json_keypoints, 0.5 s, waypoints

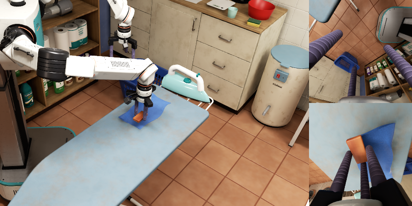R 615 -414 934, -1 -1 -100, -97 24 0, 41. L 550 -39 1013, 0 0 -100, -97 -24 0, 116. Camera 438 -1563 1950, 15 76 -63, 99 -13 8
{"right": {"points": [616.0, -413.0, 1053.8, 645.1, -421.4, 933.7, 585.6, -406.5, 933.9]}, "left": {"points": [549.9, -38.8, 1133.2, 484.0, -55.8, 1013.3, 615.9, -22.6, 1013.2]}}

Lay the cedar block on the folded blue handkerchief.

{"right": {"points": [662.1, -329.3, 1043.7, 685.2, -335.4, 923.7, 638.7, -323.1, 923.8]}, "left": {"points": [549.7, -39.0, 1133.2, 483.8, -56.1, 1013.3, 615.7, -22.8, 1013.2]}}
